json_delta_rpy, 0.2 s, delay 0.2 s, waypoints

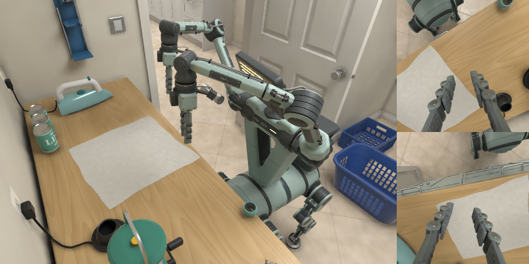R 398 -317 1111, 8 -4 -100, 41 91 0, 40. L 502 10 1115, 7 4 -100, 30 95 6, 33. Camera 828 619 1663, -41 -67 -62, -85 53 -1

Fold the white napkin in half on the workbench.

{"right": {"position": {"x": 32.7, "y": -4.7, "z": -8.6}, "rotation": {"roll": 1.1, "pitch": -3.9, "yaw": -17.2}, "grip": 0.24}, "left": {"position": {"x": 19.9, "y": -7.9, "z": -8.5}, "rotation": {"roll": 2.9, "pitch": -1.8, "yaw": -12.4}, "grip": 0.24}}
